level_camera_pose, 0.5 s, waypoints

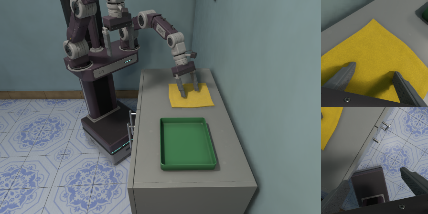R -175 379 895, 0 100 0, -70 0 -72, 110. L 149 602 886, 29 87 -40, -80 0 -60, 80. Camera 1421, 0 62 78, 100 0 0
R456595474500600500430500428110 L537650471529587460420500440080

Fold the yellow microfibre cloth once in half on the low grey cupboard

L524651486526596490465500406080
